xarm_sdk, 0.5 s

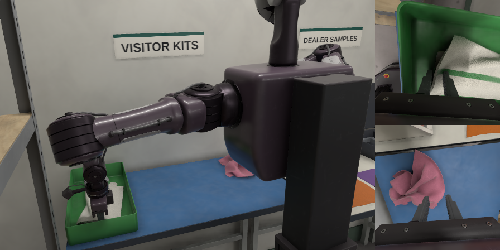R 448 -185 141, 0 0 -100, -100 9 0, 34. L 323 479 29, 15 -1 -99, 99 -7 16, 22. Base. Camera -578 526 628, 88 -36 -30, -38 -92 -3
right.set_servo_cartesian([447.6, -185.0, 141.2, -179.8, 0.0, -95.1])
right.set_gripper_position(264)
left.set_servo_cartesian([323.5, 479.0, 29.1, 171.1, 0.1, 86.0])
left.set_gripper_position(170)
base.move(0.0, 0.0, 0.0)

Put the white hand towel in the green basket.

right.set_servo_cartesian([447.1, -185.0, 141.6, -179.8, 0.1, -95.1])
left.set_servo_cartesian([322.1, 479.1, 115.3, 174.9, 0.1, 85.9])
base.move(0.1, 0.1, 0.0)
